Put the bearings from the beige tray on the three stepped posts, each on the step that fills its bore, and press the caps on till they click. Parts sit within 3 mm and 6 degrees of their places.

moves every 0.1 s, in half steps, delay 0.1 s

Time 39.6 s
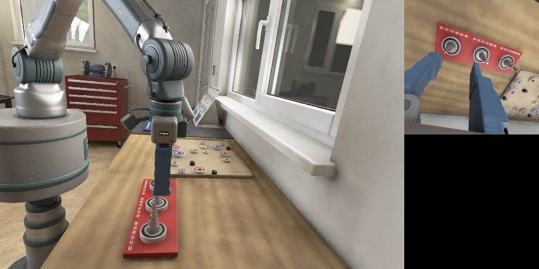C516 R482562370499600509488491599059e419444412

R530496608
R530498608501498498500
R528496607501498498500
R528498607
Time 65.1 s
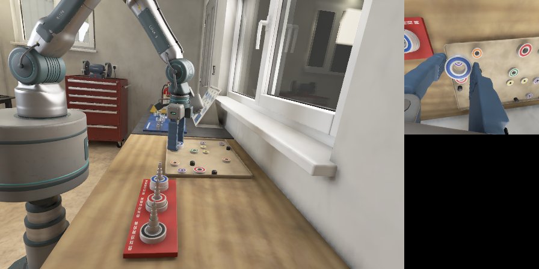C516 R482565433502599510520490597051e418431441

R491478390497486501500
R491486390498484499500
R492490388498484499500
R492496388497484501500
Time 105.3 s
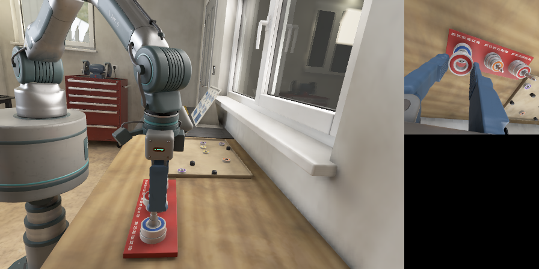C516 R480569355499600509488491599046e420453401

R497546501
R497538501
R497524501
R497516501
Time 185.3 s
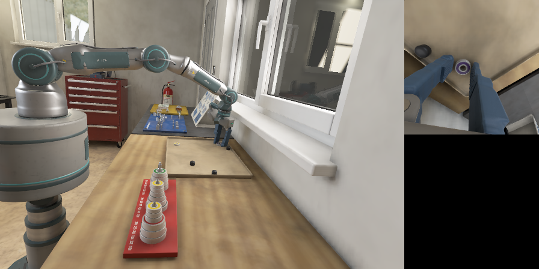C516 R528589522490599509431486571038e449492488

R496500500500500500462
hold
hold
hold
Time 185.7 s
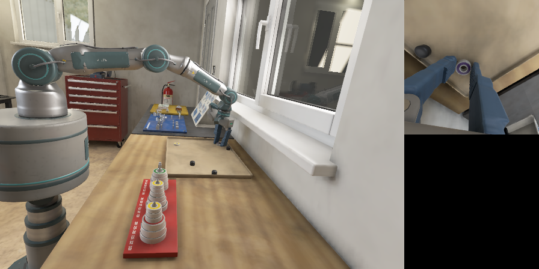C516 R528589522490599509431487571030e449492488

R496490500
R496476500
R495452493
R488430480
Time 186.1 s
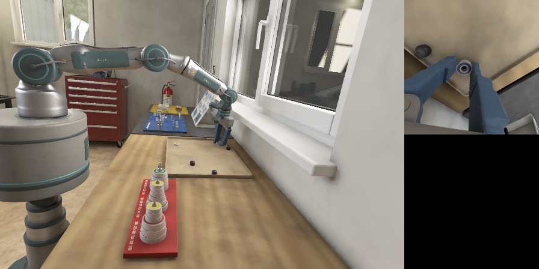C516 R528586522490599509431486571030e448488488

R477428457500506500500
R465448428500512500500
R455468407502514501500
R452478401500516500500
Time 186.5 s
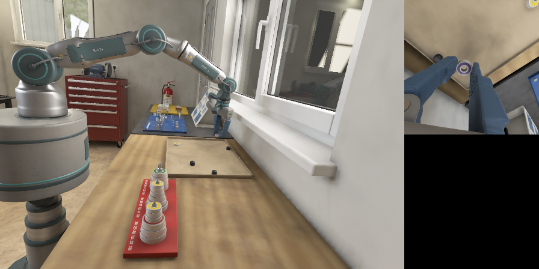C516 R522574511492599511435486575030e444467479

R452482401499518502500
R452484401499518502500
R453484399499516502500
R452482401497516501500
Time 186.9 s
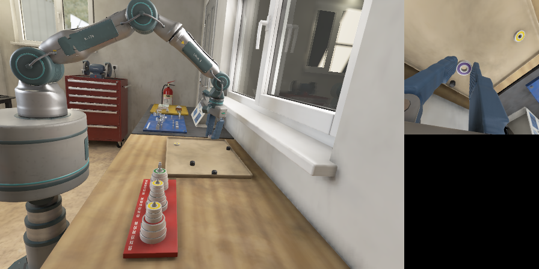C516 R512571489493599513446486583030e438452467

R452484401497518501500
R452484401497518501500
R452484401499518502500
R452482401499518502500
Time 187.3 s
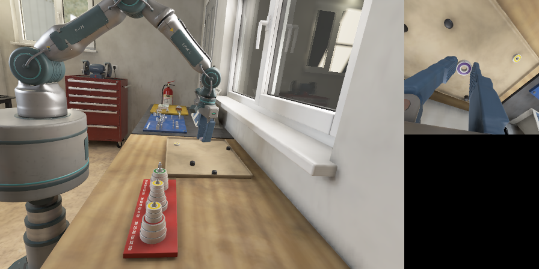C516 R502568467494599513457486589030e432443456

R452482401498518499500
R452484401498518499500
R452484401499518502500
R453484399499516502500
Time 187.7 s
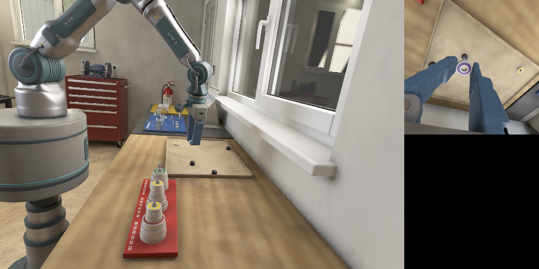C516 R492565445496599514470486594030e425436445

R453484399497516501500
R452486401497518501500
R452488401499516502500
R452492401500514500500
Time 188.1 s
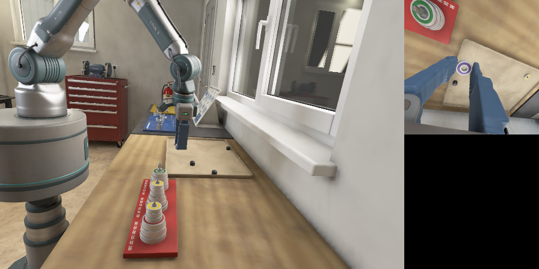C516 R482563424498599514482486597030e418432434

R455496407498510499500
R462500422497506501500
R473506443
R485512468
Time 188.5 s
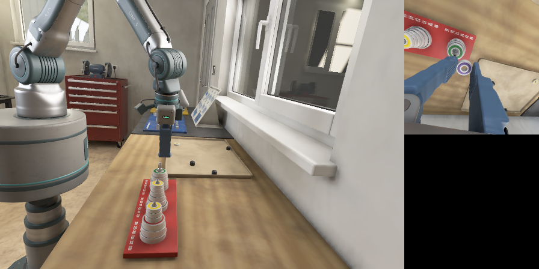C516 R473563405499599515489485598030e414432425

R491510486
hold
R497498501
hold
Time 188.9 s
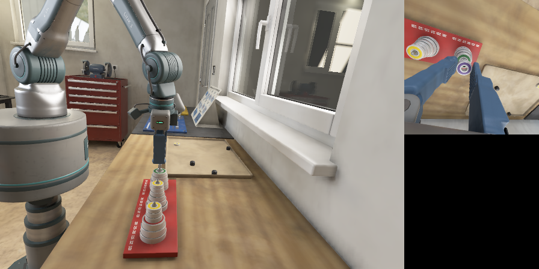C516 R472565402498599514489486598030e414433424

hold
hold
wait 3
R499510502
R501524503
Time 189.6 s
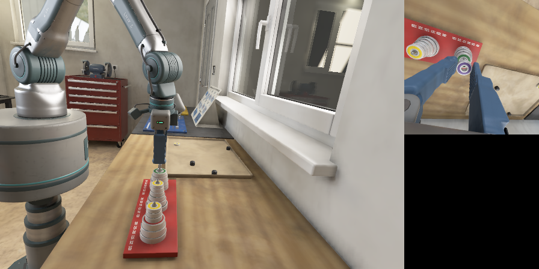C516 R472566402498599514489486598030e415434424

R499530502
R497524501
R497518501
R497516501
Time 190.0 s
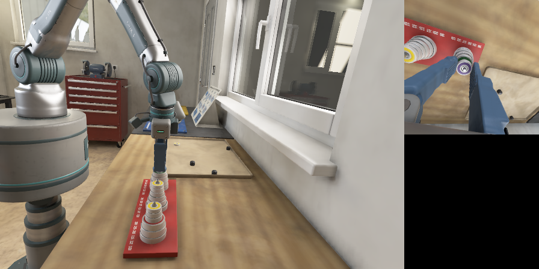C516 R473572402498599514489486598030e418437423

hold
hold
hold
R497498501500500500514
R497498501500500500506
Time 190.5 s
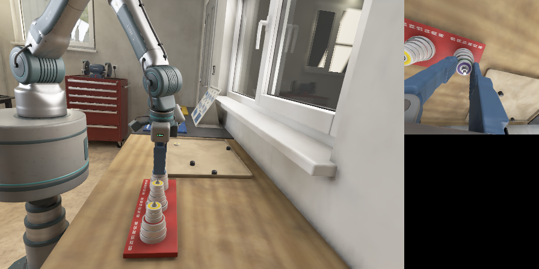C516 R473573402498599514489486598030e419437422

hold
hold
R497490501
R497478501
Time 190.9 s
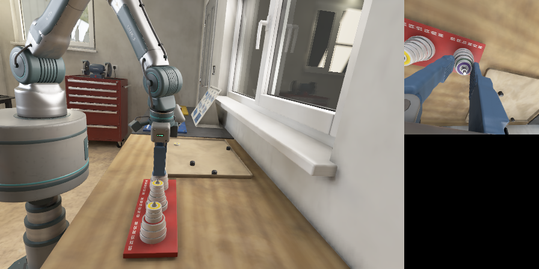C516 R473573403498599514489486598036e419437422

R498460504
R499446511
R499448533
R498466564
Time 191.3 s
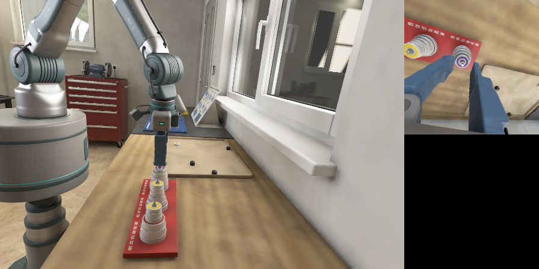C516 R473563406498599514489486598036e414432426

R501486590
R501496602
R502504605
R502506605
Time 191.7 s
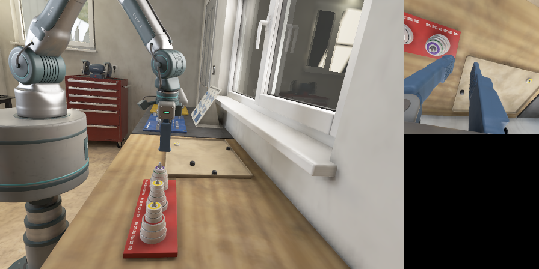C516 R474562426498599513489487598036e414428437

R502510605503500499500
R500512606
R500512606
R500512606
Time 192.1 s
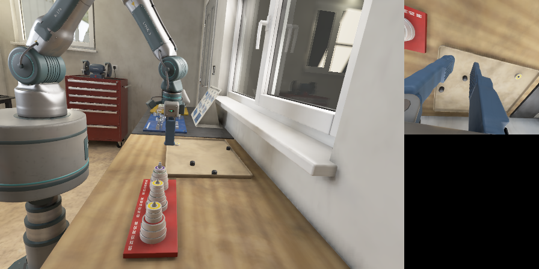C516 R474565449498599514489486598036e416428448

R502514605
R501514606
R501512606
R500512606503500499500
